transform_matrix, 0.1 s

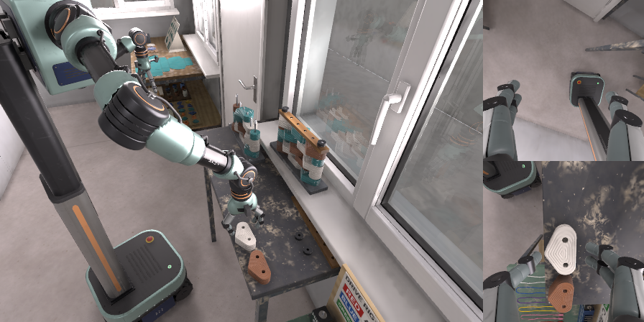R 267 -598 56, 5 -2 -100, 96 -29 5, 67, tips 0 -43 145, 12 41 146, -12 42 147. L 424 325 177, 0 0 -100, 0 -100 0, 126, tips 0 75 145, 12 -74 147, -12 -74 147. Base. Camera -112 -1030 782, 51 59 -62, 76 -65 0
right matrix: 0.290 0.956 0.050 0.267 0.957 -0.290 -0.017 -0.598 -0.001 0.053 -0.999 0.056; gripper: 0.067; thumb: 0.000 -0.043 0.145; index: 0.012 0.041 0.146; middle: -0.012 0.042 0.147
left matrix: 1.000 0.000 0.000 0.424 0.000 -1.000 0.000 0.325 0.000 0.000 -1.000 0.177; gripper: 0.126; thumb: 0.000 0.075 0.145; index: 0.012 -0.074 0.147; middle: -0.012 -0.074 0.147
base: 0.000 0.000 0.000

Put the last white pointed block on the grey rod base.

right matrix: 0.314 0.948 0.046 0.262 0.950 -0.313 -0.020 -0.603 -0.005 0.050 -0.999 0.052; gripper: 0.068; index: 0.012 0.042 0.146
left matrix: 1.000 0.000 0.000 0.424 0.000 -1.000 -0.001 0.326 0.000 0.001 -1.000 0.177
